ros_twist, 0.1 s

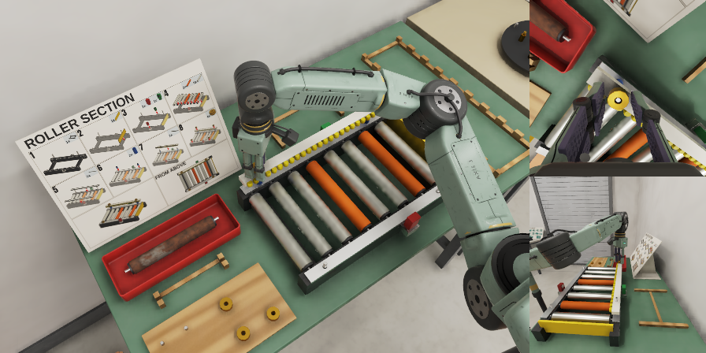R 728 198 989, 0 0 -100, 63 -78 0, 36. Base. Camera 236 486 1815, 46 -29 -84, -55 -84 -2

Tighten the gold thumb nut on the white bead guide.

twist: {linear: {x: 0.000, y: -0.002, z: 0.004}, angular: {x: 0.00, y: 0.00, z: 2.08}}
gripper: {position: 0.036}
cmd_vel: {linear: {x: 0.000, y: 0.000}, angular: {z: 0.00}}
